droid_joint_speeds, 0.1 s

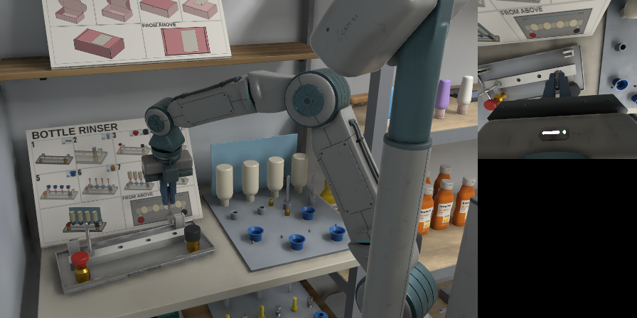R joints -25 24 15 87 -14 63 45, 523 312 126, 17 -1 -98, 0 -100 1, 7. Torso joints 328. Base. Camera -457 497 633, 87 -33 -38, -35 -94 0

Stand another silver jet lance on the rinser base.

[-0.41, 0.32, 0.02, -0.51, -0.12, 0.25, 0.37, 1.00, 0.000, 0.000, 0.000, 0.00]
